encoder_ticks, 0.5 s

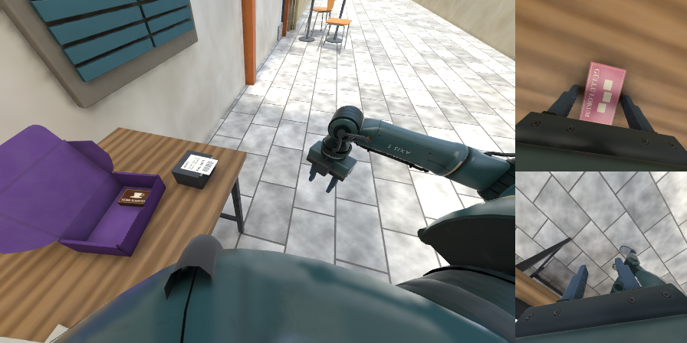R joints 46 62 -54 115 -110 94 -74, 395 -290 917, 1 0 -100, -86 -51 -1, 50. L joints 94 104 -144 60 -63 34 10, 125 774 796, 11 21 -97, 90 -45 0, 78. Torso joints 439. Base. Head -14 49. Camera 105 -19 1364, 64 -16 -75, -25 -97 0
2569,2751,1431,3360,800,3115,1202,50,3113,3230,407,2732,1336,2430,2165,78,439,0,0,2048,1884,2603

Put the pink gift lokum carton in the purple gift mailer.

2569,2750,1431,3360,800,3115,1203,50,3122,3228,394,2726,1345,2427,2159,64,439,0,0,2048,1884,2603
